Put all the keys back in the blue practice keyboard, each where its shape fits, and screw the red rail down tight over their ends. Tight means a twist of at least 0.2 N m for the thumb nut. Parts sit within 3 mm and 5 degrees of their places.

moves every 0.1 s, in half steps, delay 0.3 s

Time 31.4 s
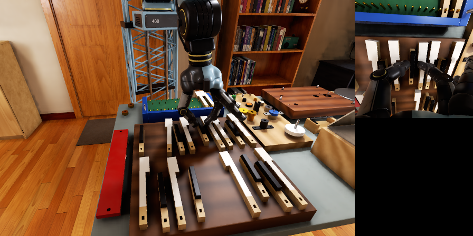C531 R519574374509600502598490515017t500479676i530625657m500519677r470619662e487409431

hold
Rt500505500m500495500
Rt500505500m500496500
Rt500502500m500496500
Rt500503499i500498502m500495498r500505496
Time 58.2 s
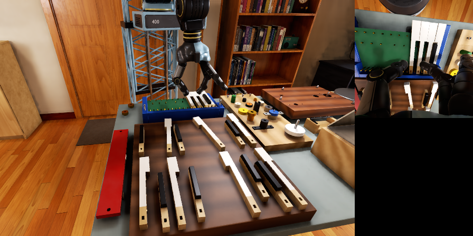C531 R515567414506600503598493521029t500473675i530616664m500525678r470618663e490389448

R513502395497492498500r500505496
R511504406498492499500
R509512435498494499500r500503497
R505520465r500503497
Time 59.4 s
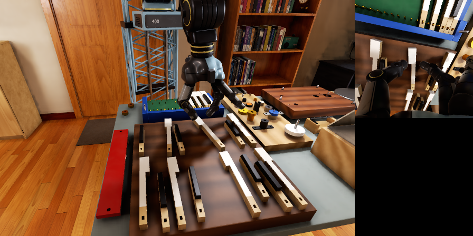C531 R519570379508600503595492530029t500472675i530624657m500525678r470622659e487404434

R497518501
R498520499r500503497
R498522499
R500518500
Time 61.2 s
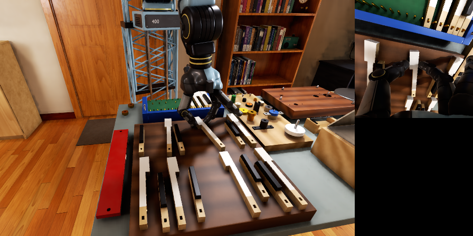C531 R518577379507600503594492533021t500477676i530624657m500521678r470622659e487409431

Rt500512495i500493506m500481492r500493505
R502500501t500513496i500490508r500494504
R500488500t500513496i500494505r500497502
R499472502i500495503r500499500
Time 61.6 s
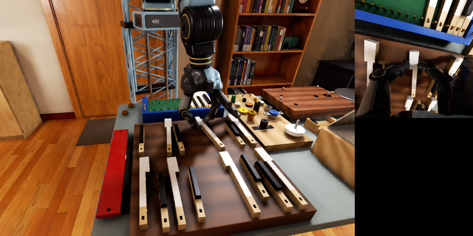C531 R518577379507600503594492533017t500478675i530619662m500518677r470615665e487410431

R498448508i500497502
R496436521i500496502m500481493
R490448550500504500500i500495503
R482474578502508501500
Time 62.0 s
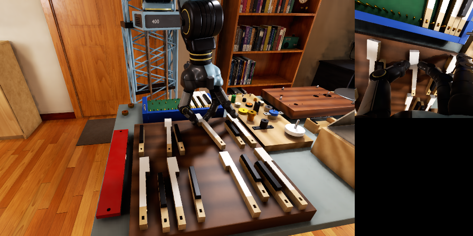C531 R518574379507600503594492533017t500479675i530609669m500519677r470604672e486408432

R479492595502508501500i500495503r500505497
R479498600503508499500
R478498601503508499500
R478498601502508501500
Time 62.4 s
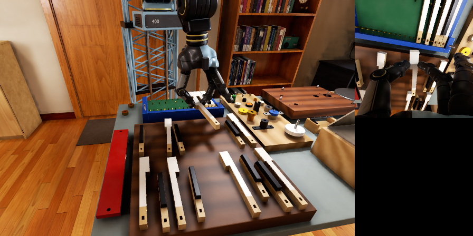C531 R515565394507600502596492528017t500479675i530604673m500519677r470603674e485394442

R479500600502508501500
R479500600502510501500
R478502594504510500500
R481506585504508500500
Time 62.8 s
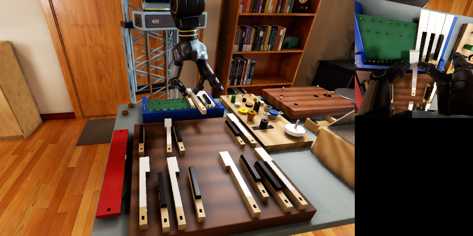C531 R511565416508600502597492522017t500479675i530601674m500519677r470607671e484387449

R488516554502504501500
R494522525
R498518508
R499510502
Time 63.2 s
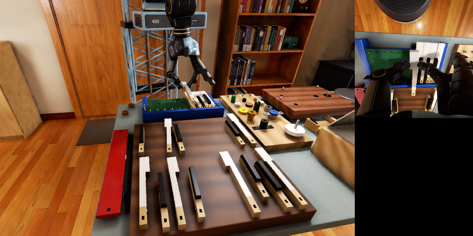C531 R507566432508600503598492517017t500479675i530601674m500519677r470607671e485385452

R500502500
hold
hold
hold
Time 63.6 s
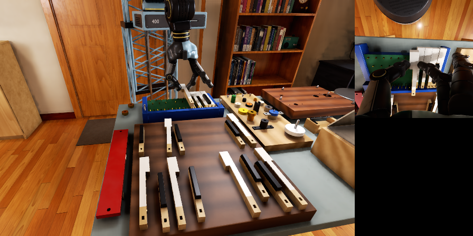C531 R506569433507600503598492517017t500479675i530601674m500519677r470607671e486387450

hold
R497502501
R496506502500498500500
R496510502
R499512502
R500516500
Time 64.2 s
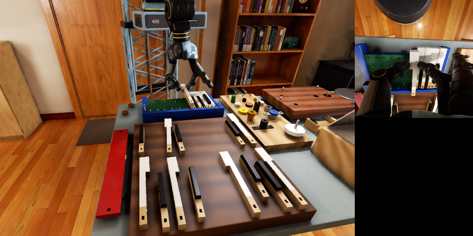C531 R506569434507600503598492517017t500479675i530601674m500519677r470607671e486387449

R500518500
R500518500
R500516500
R503510499499502502500
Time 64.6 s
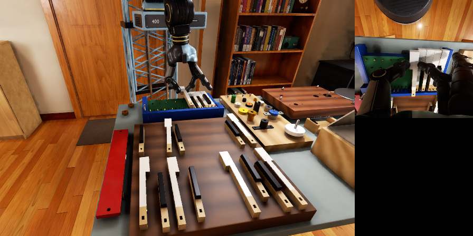C531 R506573434507600504598492518017t500479675i530601674m500519677r470607671e487390446

hold
R503500499500502500500
hold
hold
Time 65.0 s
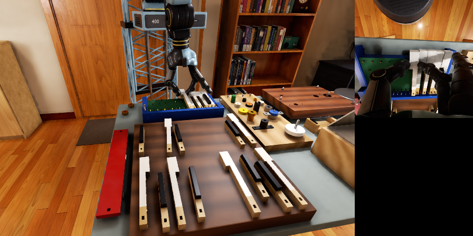C531 R506575434507600503598493517017t500479675i530601674m500519677r470607671e488392445

hold
Rt500509497m500486495
Rt500503499m500495499
Rt500499500m500501500
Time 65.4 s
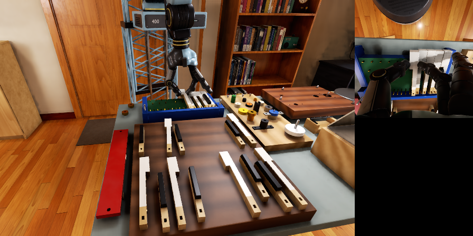C531 R506575434507600503598493516017t500479675i530601674m500519677r470607671e488392445

hold
Rm500501500
Rt500499500m500501500
Rt500497500m500503500
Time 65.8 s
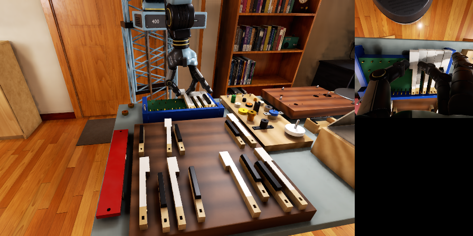C531 R506575434507600503598493516020t500477676i530601674m500520678r470607671e488392445

Rt500496500m500504500
Rm500504500
Rt500499499m500504500
R500498500m500502500
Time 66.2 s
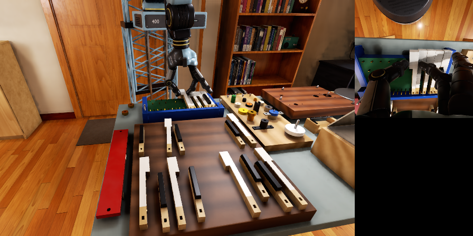C531 R506575434507600503598493516023t500475676i530601674m500522677r470607671e488392445

R500486500t500501500m500499500
R502470497t500500501i500510493m500499500r500508494
R518462478t500499501i500517489r500507495
R538464457i500518487m500501500r500513490e515478526
